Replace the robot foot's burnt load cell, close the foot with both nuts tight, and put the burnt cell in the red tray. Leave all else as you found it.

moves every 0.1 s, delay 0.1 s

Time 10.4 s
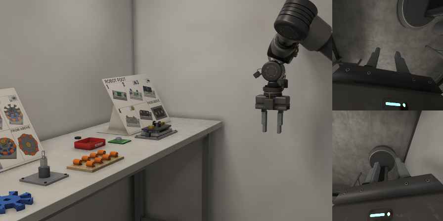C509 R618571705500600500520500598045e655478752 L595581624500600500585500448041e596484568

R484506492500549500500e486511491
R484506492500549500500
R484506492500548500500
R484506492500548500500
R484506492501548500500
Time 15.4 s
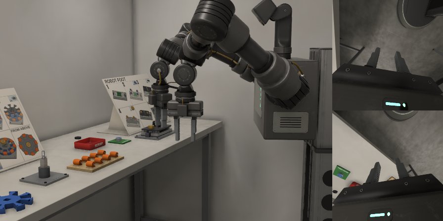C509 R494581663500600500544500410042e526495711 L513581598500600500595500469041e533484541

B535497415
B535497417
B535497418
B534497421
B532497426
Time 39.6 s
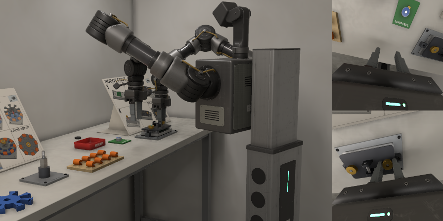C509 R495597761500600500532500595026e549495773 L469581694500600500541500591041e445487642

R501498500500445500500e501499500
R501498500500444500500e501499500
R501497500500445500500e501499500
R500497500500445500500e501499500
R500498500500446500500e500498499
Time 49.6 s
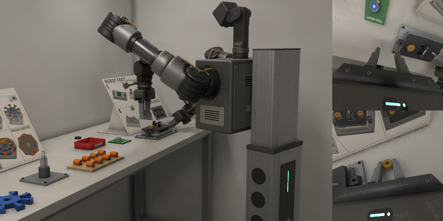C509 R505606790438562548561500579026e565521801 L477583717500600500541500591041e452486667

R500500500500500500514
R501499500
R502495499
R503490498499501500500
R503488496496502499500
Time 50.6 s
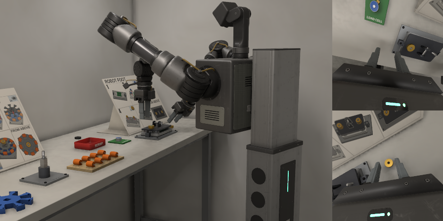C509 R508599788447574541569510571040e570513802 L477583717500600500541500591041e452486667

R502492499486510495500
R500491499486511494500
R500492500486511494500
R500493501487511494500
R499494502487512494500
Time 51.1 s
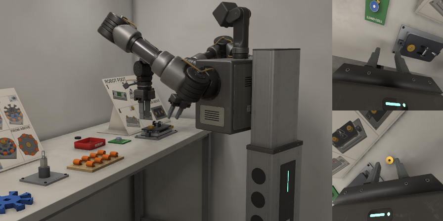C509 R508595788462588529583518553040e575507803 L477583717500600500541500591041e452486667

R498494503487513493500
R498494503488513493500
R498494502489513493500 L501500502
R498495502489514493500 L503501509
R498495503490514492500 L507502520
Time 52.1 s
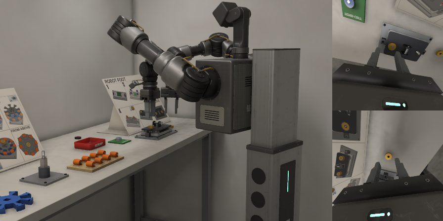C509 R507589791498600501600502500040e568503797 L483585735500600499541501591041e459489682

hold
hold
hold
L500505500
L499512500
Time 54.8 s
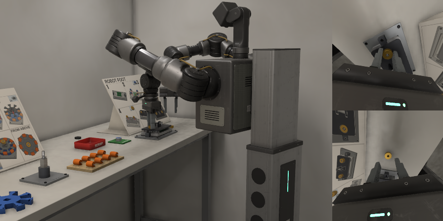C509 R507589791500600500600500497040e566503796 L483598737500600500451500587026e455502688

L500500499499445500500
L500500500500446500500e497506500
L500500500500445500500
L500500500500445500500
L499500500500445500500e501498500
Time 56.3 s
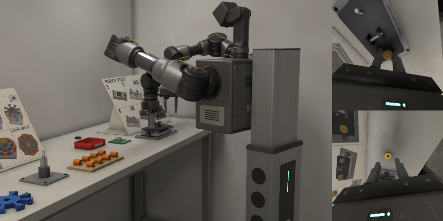C509 R507589791500600500600500497040e566503796 L484598738500600500542500409026e453507689

L499500499500444500500e501495499
L499500499500446500500
L499500499500446500500
L499500498500449500510e497505499
L499500498500468500500
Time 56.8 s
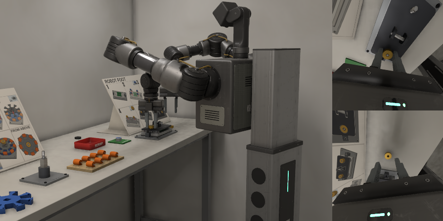C509 R506589791500600500600500497040e566503796 L483598738500600500600500498026e453508689

hold
L501500500500498499500
L501500501500503500500
L500500500500523500500
L500499500500543500500
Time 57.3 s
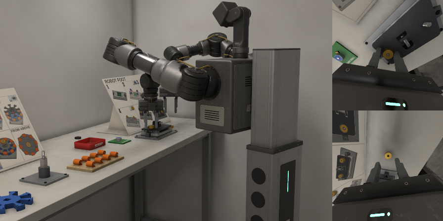C509 R506589791500600500600500497040e566503796 L483598737500600500599500516036e452509688

L500499500500553500500e504491500
L500500500500554500500
L500500500500554500500
R500500500 L501500500500554500500e504491500
L500500499500553500500
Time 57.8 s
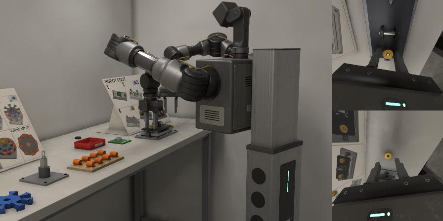C509 R506589791500600500600500497040e566503796 L483598737500600500573500431036e454505688

L500499500500553500500
L500499500501554500500e505491500
L500500500501554500500
L500500500500553500500
L500500500500554500500e506491501
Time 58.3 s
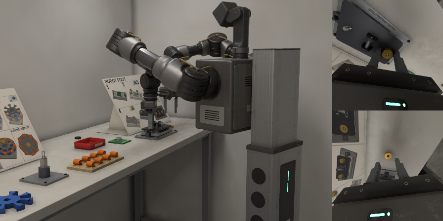C509 R506589791500600500600500497040e566503796 L483598737500600500482500402036e456500689

L501500500500554500500
L500499499500554500500
L500500499500554500500e506491500
L500500500501554500500
L500499500501553500500
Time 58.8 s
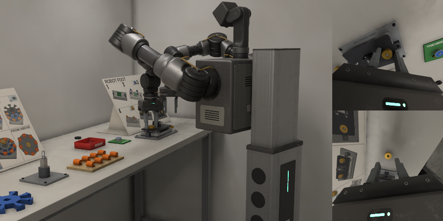C509 R506589791500600500600500497040e566503796 L483598737500600500407500464036e460496689

L500499500500554500500e507491501
L500500500500554500500
L501500501500555500500
L500500500500555500500e500500500
L500500500500554500500
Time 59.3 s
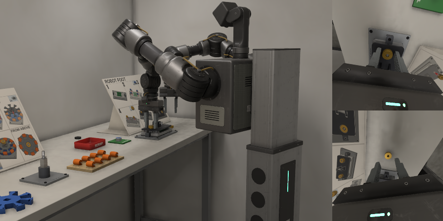C509 R506589791500600500600500497040e566503796 L483598737500600500419500559036e463492690

L500500500500554500500e497503499
L500499500500553500500
L500500500500553500500
L500500500500551500500
L500500499500532500500
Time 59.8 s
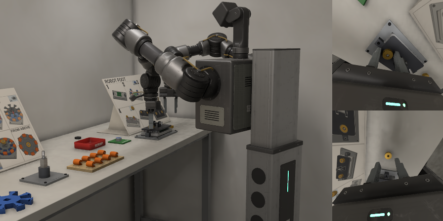C509 R506589791500600500600500497040e566503796 L483598737500600500507500600036e463492690

hold
hold
hold
L500500500500500500463
hold
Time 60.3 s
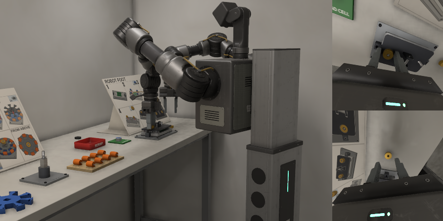C509 R506589791500600500600500497040e566503796 L483598737500600500534500594036e464491690

hold
hold
L500500499500488500500
L500500499499466500500
L500499499499451500500
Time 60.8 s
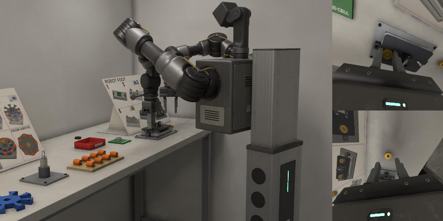C509 R507589791500600500600500497040e566503796 L483598737500600500529499596026e464491690

L500499499500447500500
L500499499500446500500e494506499
L500500499500445500500
L500500499500445500500
L500500499500446500500
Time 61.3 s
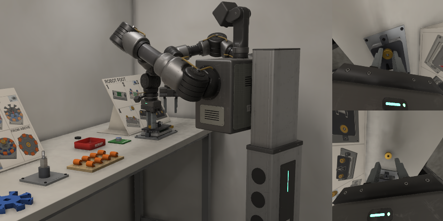C509 R506589791500600500600500497040e566503796 L483598737500600500437500578026e460495689

L500500499500446500500e495507499
L500500499500447500500
L499500499500446500500
L499499499500445500500
L499499499500446500500e496507499
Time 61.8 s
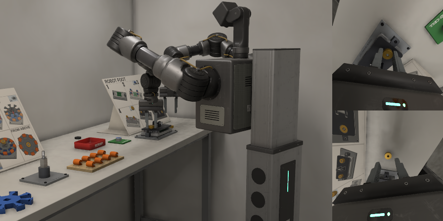C509 R507589791500600500600500497040e566503796 L483598737500600500401500489026e457500689

L499499499500445499500
L499499499500446499500
L499500499500445500500e496507500
L499500499500446500500
L499500499500446500500
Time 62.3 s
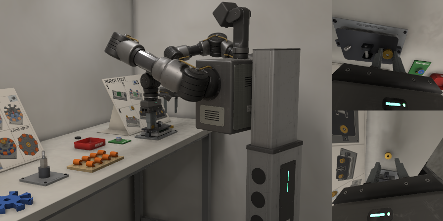C509 R506589791500600500600500497040e566503796 L484598737500600500457500410026e454504689

L499500499500446500500
L499500499500446500500e499500499
L499500499500446500500e503494500
L499500499500445500500
L499500499500445500500
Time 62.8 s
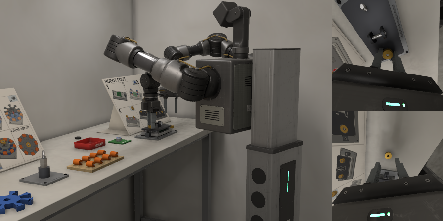C509 R507589791500600500600500497040e566503796 L484598738500600500552500415026e453506689

L499500499500446500500e501497500
L499500499500447500500e503493500
L499500499499445500500
L499500499499458500510
L499500499500480500500
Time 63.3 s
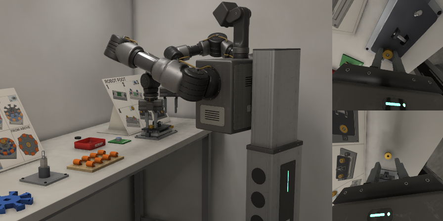C509 R507589791500600500600500497040e566503796 L483598738500600500600500499026e453507688

hold
hold
L501500500500512499500
L501500500500532500500e503493500
L500499500500547500500
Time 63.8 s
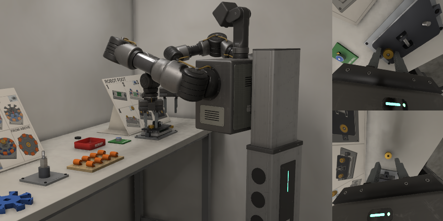C509 R506589791500600500600500497040e566503796 L483598737500600500599500510036e453508688

L500499500500552500500
L500500500500552500500e505491501
L501500500500554500500
L501499500500553500500
L500500500500552500500
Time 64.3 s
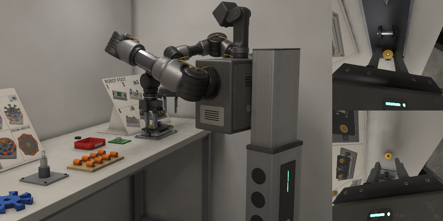C509 R506589791500600500600500497040e566503796 L483598737500600500567500426036e455503689

L500500500501552500500e505491500
L499500500501553500500
L500499500500553500500
L501500500500553500500e506491501
L500500500500553500500
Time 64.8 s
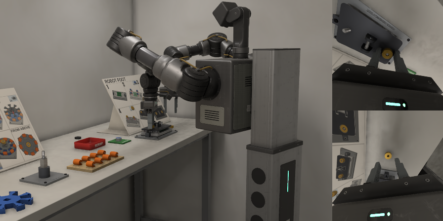C509 R506589791500600500600500497040e566503796 L483598737500600500476500403036e457499689

L500499499500552500500
L500499500500552500500e506491500
L500500500501553500500
L500500500501552500500
L500500500500553500500e508491502
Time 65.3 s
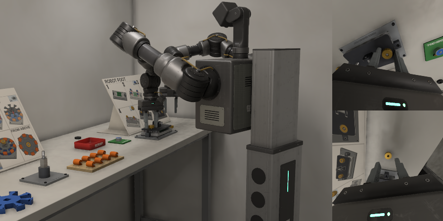C509 R506589791500600500600500497040e566503796 L483598737500600500406500466036e461495689

L500500500500552500500
L500499500500553500500e500499500
L500499500500553500500
L500500500500552500500
L500500500500552500500e498502499
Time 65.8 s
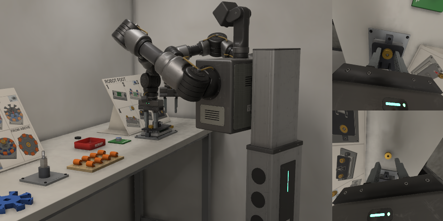C509 R506589791500600500600500497040e566503796 L483598737500600500420500560036e463492690

L500500499500553500500
L500500499500541500500
L500500500500520500500
hold
hold
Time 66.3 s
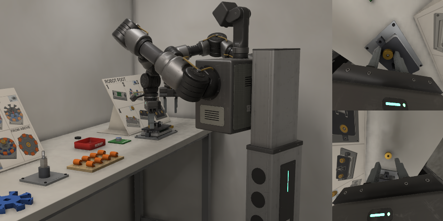C509 R506589791500600500600500497040e566503796 L483598737500600500483500598036e463492690

L500500500500500500464
hold
hold
hold
hold
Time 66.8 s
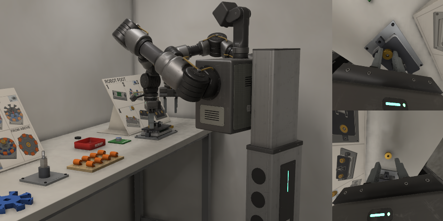C509 R506589791500600500600500497040e566503796 L483598737500600500483500599026e463492690

hold
L500499499500488500500
L500499499500467500500
L500499499500453500500
L500499500500448500500
L500499500500447500500e495506499
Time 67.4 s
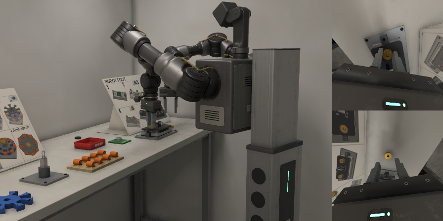C509 R506589791500600500600500497040e566503796 L483598737500600500438500578026e461494689

L500499500500446500500
L500499500500447500500
L500499500500447500500
L500499500500447500500e495506499
L499499500500448500500
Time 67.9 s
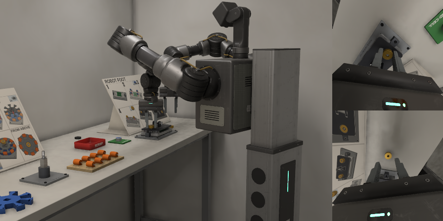C509 R506589791500600500600500497040e566503796 L483598737500600500400500491026e458498689

L499499500500447500500
L499499500500447500500
L499499500500448500500e496506499
L499499500500447500500
L498499500500447500500
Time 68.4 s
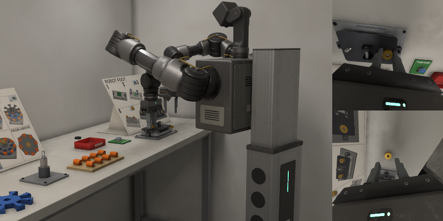C509 R507589791500600500600500497040e566503796 L484598737500600500452500412026e455503689

L498499500500447500500e496506499
L498499499500447500500
L499499499500447500500
L499499499499447500500e498505500
L499499499499448500500e503495500
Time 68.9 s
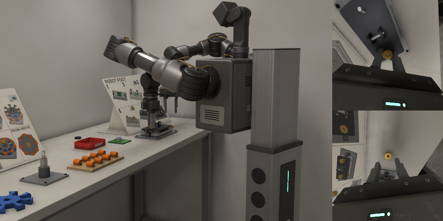C509 R506589791500600500600500497040e566503796 L484598738501600500547500412026e453507688

L499499499499448500500
L499499499499447500500e500502501
L499499499499447500500e500499500
L499499499500447500500e502495500
L499499499500459500500
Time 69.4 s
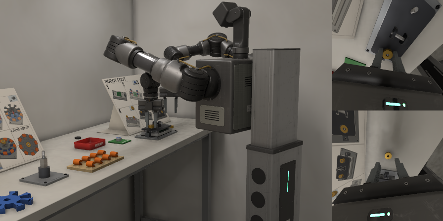C509 R506589791500600500600500497040e566503796 L483598738500600500600500490026e453507688

L499499499499480500500
hold
hold
L500500499500500500500
hold
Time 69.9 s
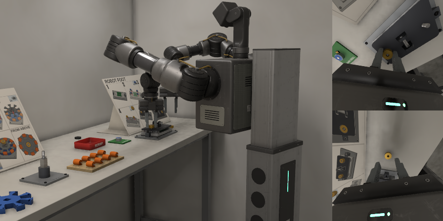C509 R507589791500600500600500497040e566503796 L483598738500600500598500518026e453507689

hold
hold
L500500500500500500500
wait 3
L500500500500500500511
hold
hold
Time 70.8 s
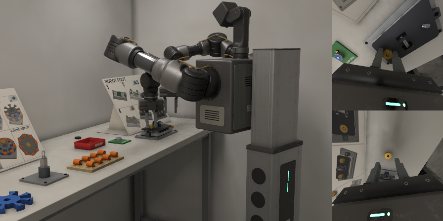C509 R506589791500600500600500497040e566503796 L483598738500600500598500519033e453507689

hold
hold
L500499499500515500500
L500499498500536500500
L500500499500549500500
L500500499500552500500e504491500
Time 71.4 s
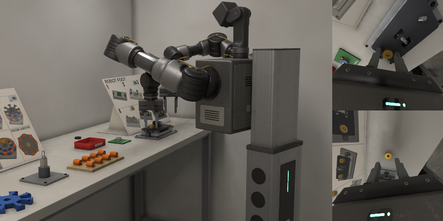C509 R506589791500600500600500497040e566503796 L483597737500600500599500484037e454506688

L500500500500553500500
L500499500500553500500
L500499500500552500500e505491500
L499500500501553500500
L500500500501553500500
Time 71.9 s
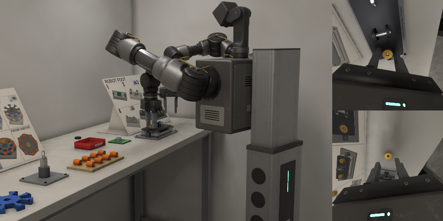C509 R506589791500600500600500497040e566503796 L483597737500600500550500414037e456502689

L500500500500553500500e506490501
L500500499500552500500
L501499500500552500500
L501500500500553500500
L500500500500552500500e507491501
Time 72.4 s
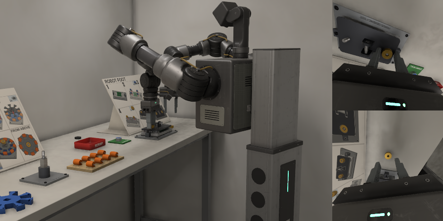C509 R506589791500600500600500497040e566503796 L483597737500600500456500410037e458497689

L500500500501553500500
L500499500501553500500
L500499500500552500500e507491501
L500500500500553500500
L500500500500553500500
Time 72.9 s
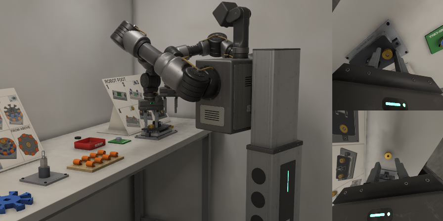C509 R506589791500600500600500497040e566503796 L483597737500600500401500486037e462493689

L500500500500553500500e499500499
L500499500500553500500
L500500500500552500500e499500499
L500500500500552500500e498501499
L500500500500552500500
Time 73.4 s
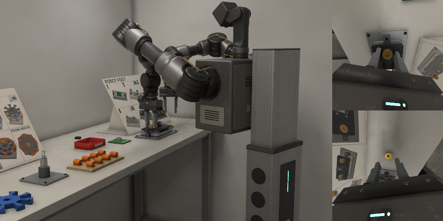C509 R506589791500600500600500497040e566503796 L483597737500600500434500575037e463492690

L500500500500539500500
L500500500500518500500
hold
L500499500500500500463
hold
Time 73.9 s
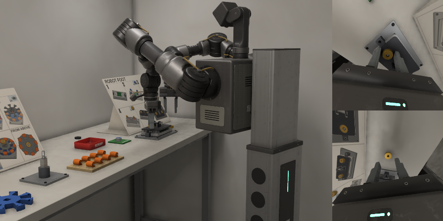C509 R506589791500600500600500497040e566503796 L483598737500600500483500599037e463491690

hold
hold
hold
hold
hold
L500500499500486500500
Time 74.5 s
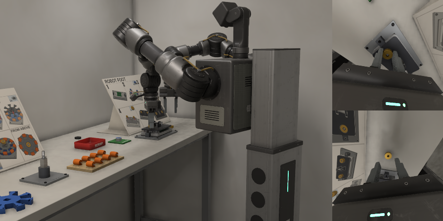C509 R506589791500600500600500497040e566503796 L483597737500600500483500598026e463491690

L500500499500464500500
L500500499500449500500
L500500499500445500500e494507499
L500500500500444500500
L500500500500445500500
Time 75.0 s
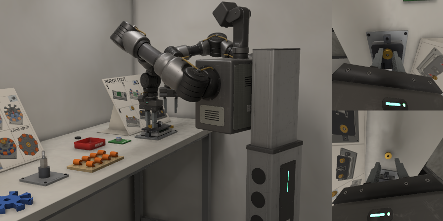C509 R506589791500600500600500497040e566503796 L483597737500600500419500559026e461494689

L500499500500446500500
L500499500500445500500e495507499
L499499500500444500500
L499499500500444500500
L499499500500444500500e495507499
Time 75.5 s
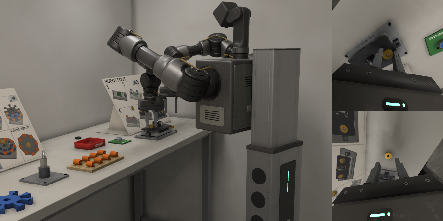C509 R507589791500600500600500497040e566503796 L484597737500600500408500462026e457499689

L499499500500445500500
L499499500500444500500
L499498500500444500500
L498498499500445500500e496506499
L498498499500445500500
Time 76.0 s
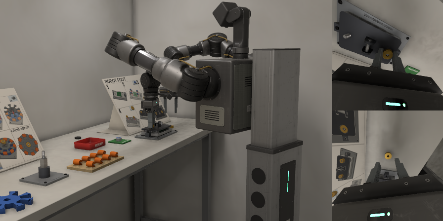C509 R506589791500600500600500497040e566503796 L484597737500600500485500401026e455504688

L498498499500444500500
L498498499499444500500e498505500
L498498499499445500500e503494500
L499498498499445501500
L499498498499444501500e500500500
